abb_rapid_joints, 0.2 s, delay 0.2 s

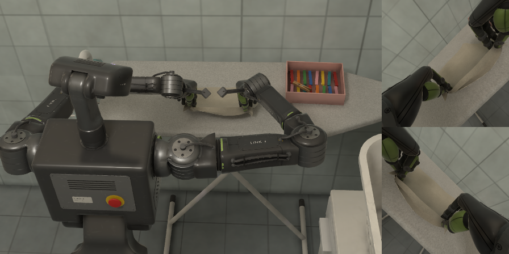R joints 106 85 -112 115 -107 45 -155, 460 -368 947, 6 3 -100, 98 21 6, 0, tips 8 37 125, 17 49 125, 4 52 126, -13 47 122, -27 49 109. L joints 81 -10 -87 84 41 -87 81, 459 -194 946, 6 -1 -100, -97 22 -6, 0, tips 10 -56 121, 26 -48 125, 4 -72 124, -12 -55 121, -28 -57 109. Torso joints 408. Camera -913 -367 2268, 69 9 -72, 8 -100 -5
T_ROB_R: MoveAbsJ [105.6,85.3,-112.1,115.2,-107.0,45.1,-155.2], vmax, fine, tool0;
T_ROB_R: g_MoveTo 0.0;
T_ROB_R: Set_thumb [8.2,37.0,124.6];
T_ROB_R: Set_index [17.2,49.0,124.9];
T_ROB_R: Set_middle [4.1,52.2,126.5];
T_ROB_R: Set_ring [-12.5,47.5,122.0];
T_ROB_R: Set_little [-27.1,49.1,109.3];
T_ROB_L: MoveAbsJ [81.4,-10.5,-87.2,83.8,40.7,-86.9,81.2], vmax, fine, tool0;
T_ROB_L: g_MoveTo 0.0;
T_ROB_L: Set_thumb [10.2,-55.6,121.3];
T_ROB_L: Set_index [25.9,-47.6,124.9];
T_ROB_L: Set_middle [4.1,-71.8,124.1];
T_ROB_L: Set_ring [-12.5,-55.1,121.4];
T_ROB_L: Set_little [-27.5,-57.1,109.2];
Set_torso [408.5];

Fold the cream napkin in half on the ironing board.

T_ROB_R: MoveAbsJ [113.5,86.9,-104.6,118.7,-98.5,60.3,-157.2], vmax, fine, tool0;
T_ROB_R: Set_thumb [17.5,62.0,115.6];
T_ROB_R: Set_index [19.3,36.3,119.9];
T_ROB_R: Set_middle [4.5,44.3,122.5];
T_ROB_R: Set_ring [-12.5,47.9,122.0];
T_ROB_R: Set_little [-27.5,49.8,109.3];
T_ROB_L: MoveAbsJ [95.1,-8.1,-86.5,88.9,56.1,-89.1,84.4], vmax, fine, tool0;
T_ROB_L: Set_thumb [16.7,-69.0,115.1];
T_ROB_L: Set_index [19.8,-36.0,120.0];
T_ROB_L: Set_middle [3.9,-69.9,123.4];
T_ROB_L: Set_little [-27.6,-57.8,109.2];
